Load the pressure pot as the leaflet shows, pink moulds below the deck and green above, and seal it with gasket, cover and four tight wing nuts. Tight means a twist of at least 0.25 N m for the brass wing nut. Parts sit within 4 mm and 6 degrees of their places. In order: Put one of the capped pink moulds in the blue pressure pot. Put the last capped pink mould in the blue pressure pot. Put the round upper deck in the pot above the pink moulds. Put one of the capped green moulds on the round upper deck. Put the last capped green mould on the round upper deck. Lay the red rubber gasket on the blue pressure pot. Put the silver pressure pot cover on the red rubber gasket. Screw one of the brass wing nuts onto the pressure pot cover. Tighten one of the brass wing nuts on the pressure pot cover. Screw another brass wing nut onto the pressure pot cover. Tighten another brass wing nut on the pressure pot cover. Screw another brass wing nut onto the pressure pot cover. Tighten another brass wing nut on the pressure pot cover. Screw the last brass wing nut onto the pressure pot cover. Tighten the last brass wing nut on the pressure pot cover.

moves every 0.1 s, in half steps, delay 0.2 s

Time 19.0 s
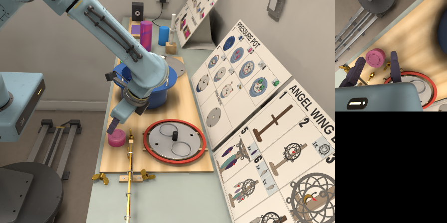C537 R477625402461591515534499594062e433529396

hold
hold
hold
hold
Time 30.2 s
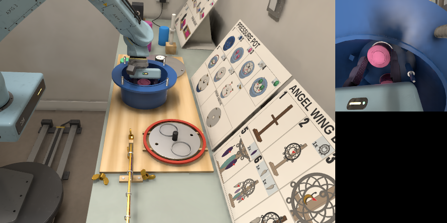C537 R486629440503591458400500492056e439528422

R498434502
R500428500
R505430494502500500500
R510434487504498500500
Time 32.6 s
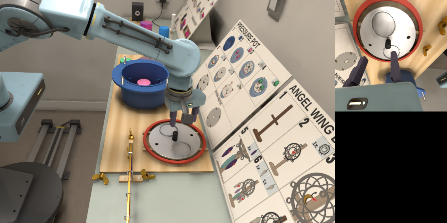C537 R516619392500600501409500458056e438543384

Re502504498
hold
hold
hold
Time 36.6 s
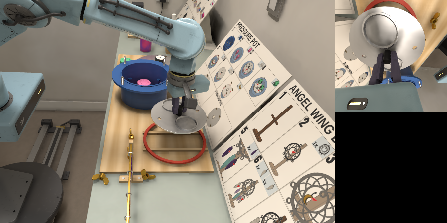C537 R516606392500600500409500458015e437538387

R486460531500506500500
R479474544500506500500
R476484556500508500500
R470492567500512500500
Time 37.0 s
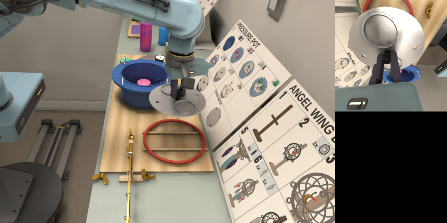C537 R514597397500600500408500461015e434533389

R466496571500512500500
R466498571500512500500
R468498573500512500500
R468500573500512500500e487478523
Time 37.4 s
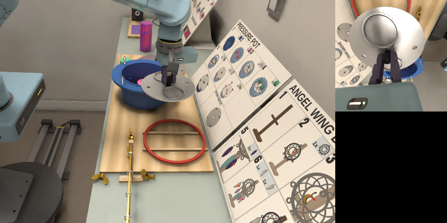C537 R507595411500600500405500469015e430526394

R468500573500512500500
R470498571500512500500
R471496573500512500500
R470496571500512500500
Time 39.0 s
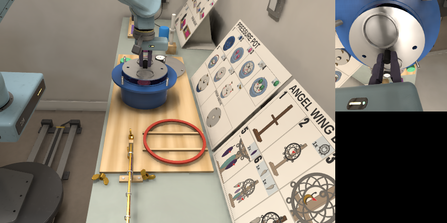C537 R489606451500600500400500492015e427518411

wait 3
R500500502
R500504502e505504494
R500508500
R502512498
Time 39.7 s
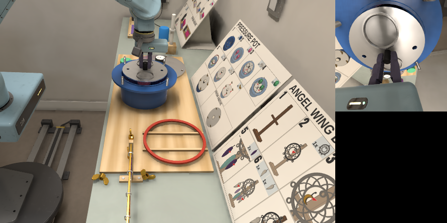C537 R489607451500600500400500492015e428519411

R500516502
R498518502
R498520500
R500522498
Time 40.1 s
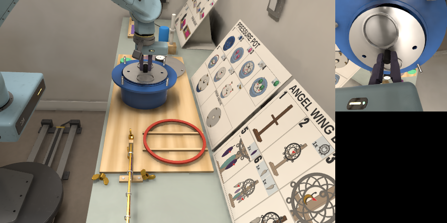C537 R489610451500600500400500492015e430520410

R500522500
R500520500
R500518500
R500514500
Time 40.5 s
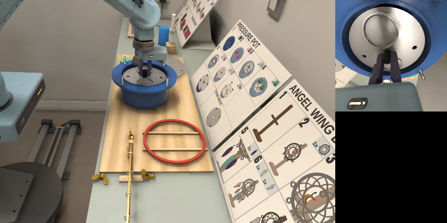C537 R489615451500600500400500492015e431522410

R500512500
R500510500
R500506500
hold
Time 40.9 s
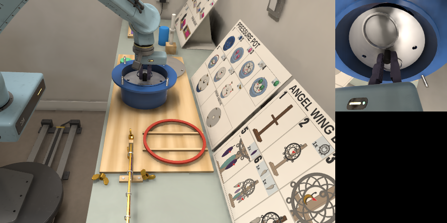C537 R489618451500600500400500492015e433523410

R498500500
hold
R500498500
hold
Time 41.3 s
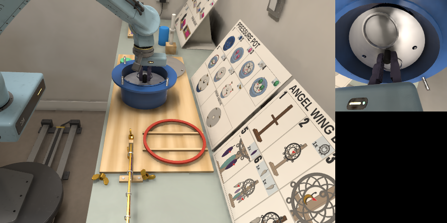C537 R489619451500600500400500492015e433524410

hold
R500500500
R500502500
R500504500
R500506500
R500508500
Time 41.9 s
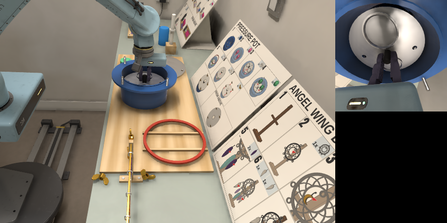C537 R489620451500600500400500492015e434524410

R500510500
R500508500
R502506500
R502504500
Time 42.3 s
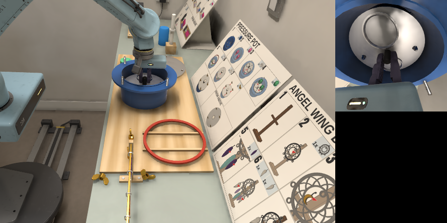C537 R489622451500600500400500492015e434525411

R500502500
hold
hold
R500502500500500500517
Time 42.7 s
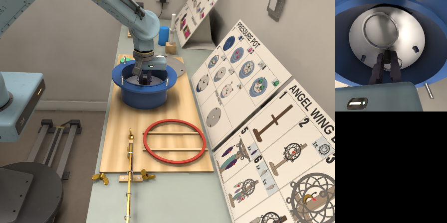C537 R489623451500600500400500492015e435525411

hold
hold
hold
hold
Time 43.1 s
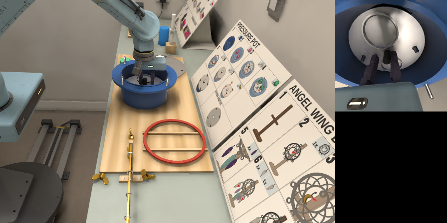C537 R489623451500600500400500492032e435526411

hold
R500498500
R500494500
R498480500
R496468500
R496454500
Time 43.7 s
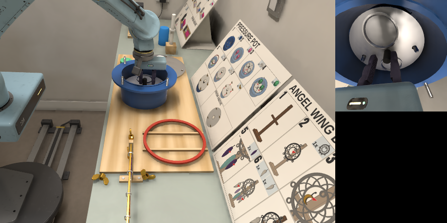C537 R489622451500600500400500492032e435525411

R498442500
R498436502
R495434506
R488440517
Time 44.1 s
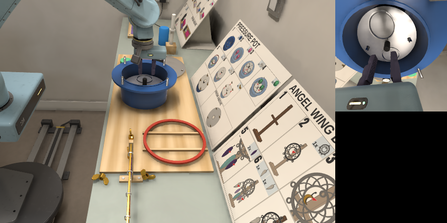C537 R488611451500600500400500492032e430521411

R480452530500502500500e479480512
R471470545
R461482556500504500500
R454490567500506502500
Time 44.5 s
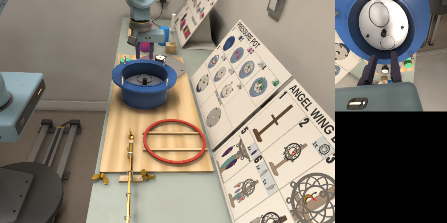C537 R486600455500600501400500493032e424515413

R449496575
R449498575500504500500
R449498575500506500500
R452504571500506500500
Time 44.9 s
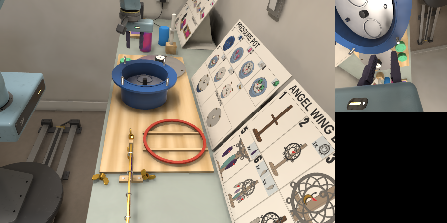C537 R475598470499600500400499496032e421512419

R458514564
R466524552500502500500
R476536537500502500500
R486548520
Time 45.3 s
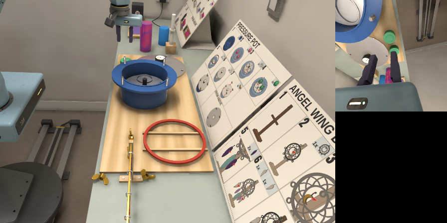C537 R465599485500600500400500499032e419510428

R493556509e529522507
R498562504
R500562502
R500552502
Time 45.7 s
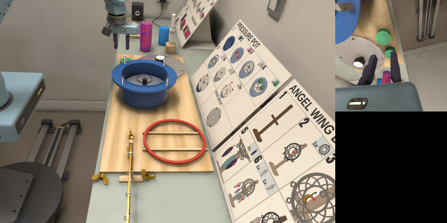C537 R462608489500600500400500500032e423513432

R502542500
R500530498
R500518500
R500508500
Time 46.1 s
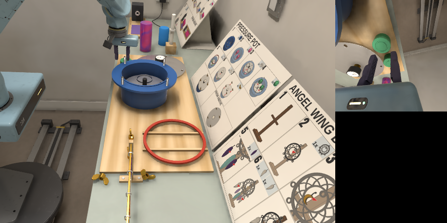C537 R462621489500600500400500500032e429518434

hold
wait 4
R500500498
hold
hold
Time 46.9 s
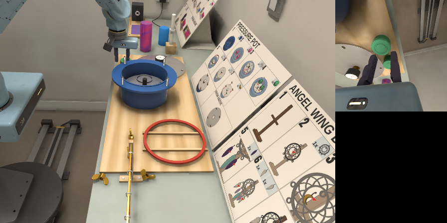C537 R462622489500600500400500500032e430519435

hold
R500502500500500500530
R500504500
R500506500
R500510500
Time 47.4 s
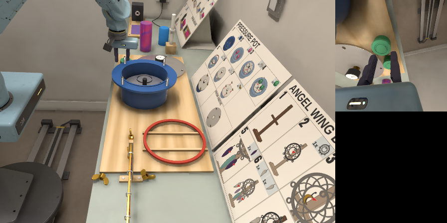C537 R462623489500600500400500500034e430519435

R500514500
R500514500
R502516500
R502518500
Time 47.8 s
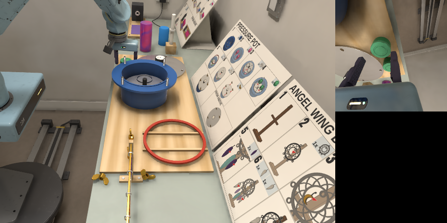C537 R462625489500600500400500500062e431520435

R500518500
R500518500
R500516500
R500516500
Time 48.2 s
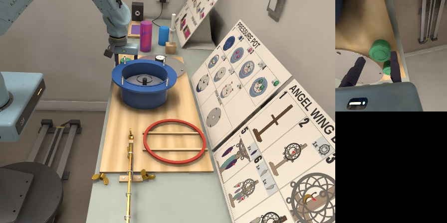C537 R462629489500600500400500500062e433522436

R498512500
R500510500
R500506500
R500504500
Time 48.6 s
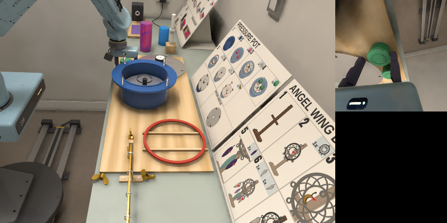C537 R462632489500600500400500500062e434524437

hold
hold
hold
R500500500500502500460
R500500500500502500460
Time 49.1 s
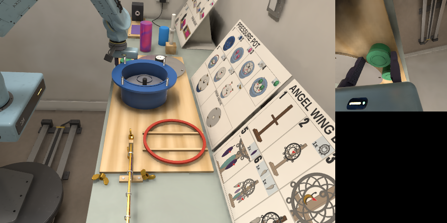C537 R462633489500600500400500500062e435524438

R500500500500500500460
R500500500500500500460
R500500500500500500490
R498500500500500500490
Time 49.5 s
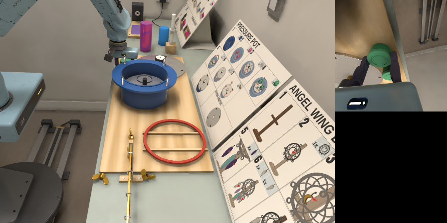C537 R462633489500600500400500501049e435524438

R498500500500500500490
R500500500
hold
hold
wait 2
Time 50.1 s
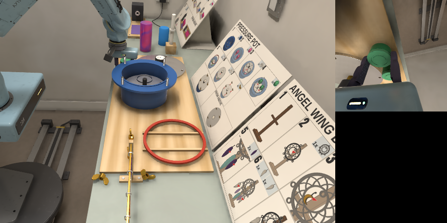C537 R462633489500600500400500501048e435524438

hold
R500492500
R500484500
R500470500
R500456500
R500440500
R500432500
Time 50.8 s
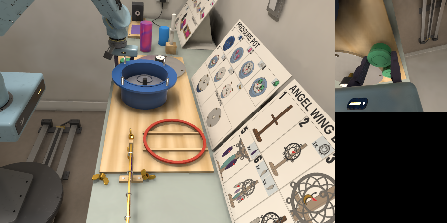C537 R462630489500600500400500501048e433522437

R502424502e470472480
R502424502
R502426498
R503432490
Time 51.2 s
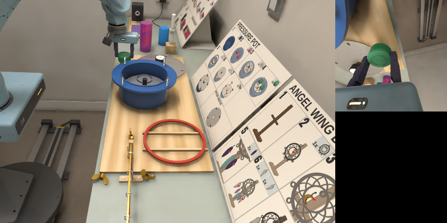C537 R462615489500600500400500501048e426516433

R510444479500498500500
R516460466
R524476450500498500500
R529486437500496500500
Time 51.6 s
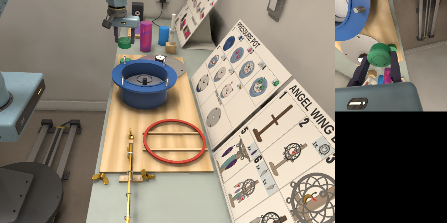C537 R463600487500600500400500500048e420510429

R534494427
R537498424500496500500
R537500422500496500500
R535502421500496500500
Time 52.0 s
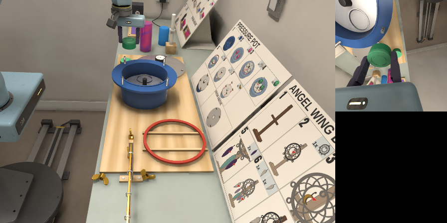C537 R469596474500600500400500498048e417509422

R535500419500496500500e503510456
R535500420e505510456
R535502423498496500500
R530508435
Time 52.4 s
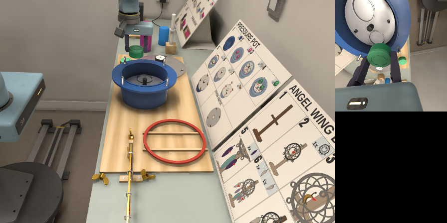C537 R477597457500600501400500495048e418510414

R524514448500498500500
R519520460500498500500
R513530477
R507536489
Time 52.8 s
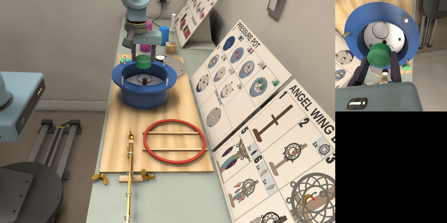C537 R484598444500600500400500493048e419513407

R502540496
R500542500
R500540500
R502536500
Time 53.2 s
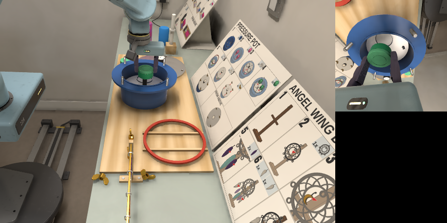C537 R486605439500600500400500492048e423516405

R502532500
R500526500
R498518498
R498510498
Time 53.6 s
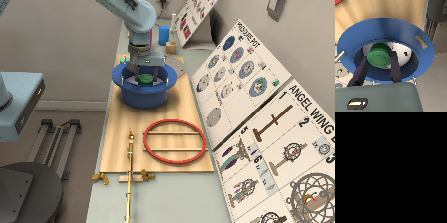C537 R487614439500600500400500492048e427519405

hold
hold
hold
R500502500
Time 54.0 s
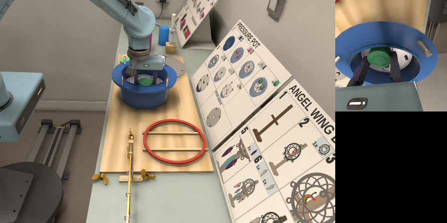C537 R486617439500600500400500492048e428520404

hold
R500506500
R500508500
R500510502
R498512502
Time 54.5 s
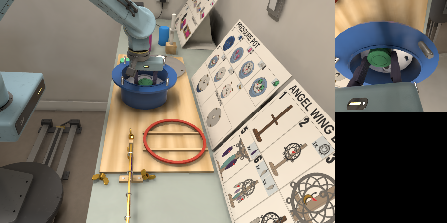C537 R486618439500600500400500492048e428520404

R498512500
R500510500
R500506502
R500504502
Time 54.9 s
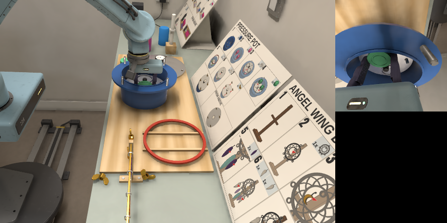C537 R486620439500600500400500492048e429521404

hold
hold
R500500500500500500514
R500500500500500500510
hold
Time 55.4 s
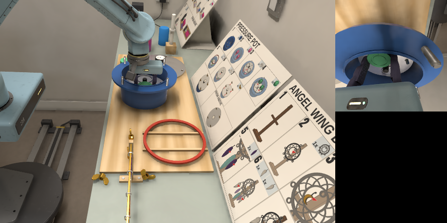C537 R486621439500600500400500492048e430522405

hold
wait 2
R500498500
R498494500
R498480500
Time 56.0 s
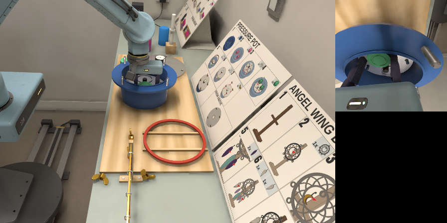C537 R486621439500600500400500492059e430522405

R496468498
R498452498e477482493
R498440500
R497434508
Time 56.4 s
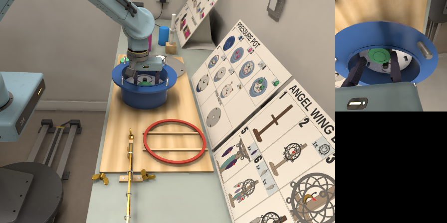C537 R485617439500600500400500492059e428520405

R494434517
R488448533
R484462551
R480478570
